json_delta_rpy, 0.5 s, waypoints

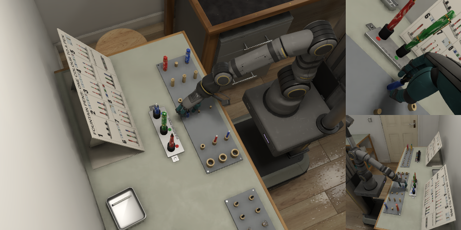R 455 -49 895, 4 -1 -100, 100 0 4, 28, tips 12 19 105, 17 59 105, 3 60 105. Base. Camera 776 476 2148, -19 -39 -90, -92 38 3

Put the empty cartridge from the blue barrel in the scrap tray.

{"arm": {"position": {"x": 17.6, "y": -6.8, "z": 67.5}, "rotation": {"roll": 0.2, "pitch": 2.4, "yaw": 0.0}, "thumb": {"thumb_x": 0.1, "thumb_y": -0.2, "thumb_z": 0.0}, "index": {"index_x": 0.4, "index_y": 0.4, "index_z": 0.0}, "middle": {"middle_x": 0.0, "middle_y": 0.8, "middle_z": 0.0}}}
